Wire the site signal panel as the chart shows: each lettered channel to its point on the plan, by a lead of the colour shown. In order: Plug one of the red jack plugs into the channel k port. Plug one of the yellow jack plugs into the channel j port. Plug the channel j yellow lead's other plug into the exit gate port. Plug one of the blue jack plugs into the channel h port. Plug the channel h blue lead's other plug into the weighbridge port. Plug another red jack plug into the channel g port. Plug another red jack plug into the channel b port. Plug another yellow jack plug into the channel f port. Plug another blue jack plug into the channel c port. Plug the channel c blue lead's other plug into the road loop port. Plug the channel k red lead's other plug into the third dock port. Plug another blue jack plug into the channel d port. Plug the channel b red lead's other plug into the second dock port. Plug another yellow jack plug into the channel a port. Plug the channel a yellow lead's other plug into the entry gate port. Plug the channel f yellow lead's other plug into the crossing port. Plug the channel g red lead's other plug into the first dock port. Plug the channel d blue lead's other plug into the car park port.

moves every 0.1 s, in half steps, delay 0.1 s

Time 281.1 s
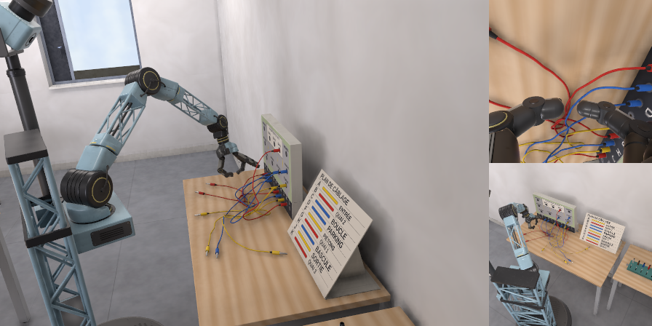C522 R473702717524595481596479517016t500479658i530625657m500519660r470619662e389569665

R459496519510586503500r500503497
R461496518508586501500r500503497
R461494518509584498500r500503497
R462494520508584497500
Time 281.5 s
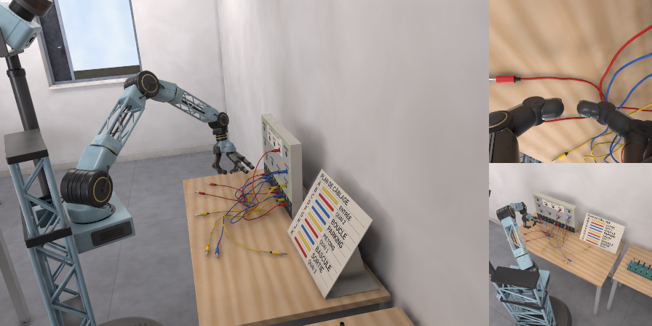C522 R465701721510597477588480456016t500479658i530625657m500519660r470617664e386574670

R464494518508584497500r500505496
R462494517508584494500r500506495
R463494514507586492500
R461494515505586493500r500505496
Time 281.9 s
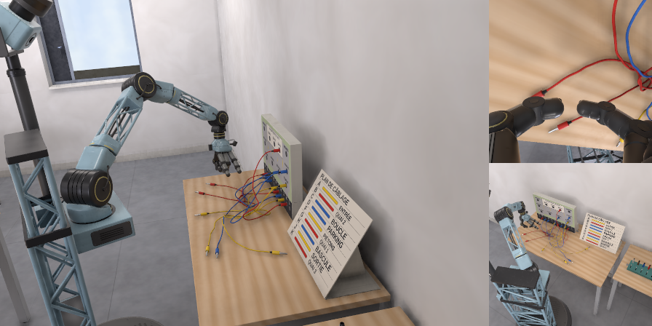C522 R457700725500598480546482413016t500479658i530625657m500519660r470618663e381575673

R464494516504584492500r500505496
R466500514502578493500r500505496
R464508513501572492500r500503497
R473524508501554494500
